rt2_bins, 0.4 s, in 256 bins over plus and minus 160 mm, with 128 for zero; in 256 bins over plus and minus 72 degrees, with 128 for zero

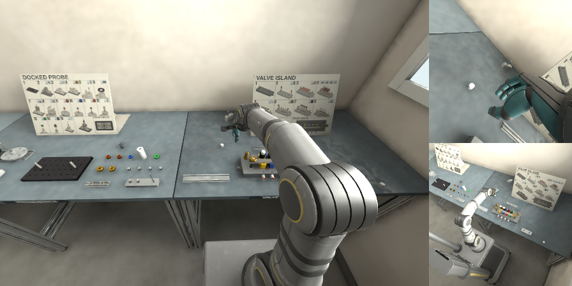R 529 48 93, 0 0 -100, 100 -1 0, 26, tips 12 20 105, 18 59 105, 3 59 106. Base. Camera 22 156 550, 72 -2 -69, -3 -100 0

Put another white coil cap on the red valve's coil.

0 150 159 107 128 128 128 172 128 128 128 128 128 128 128 128 128 128 128 128
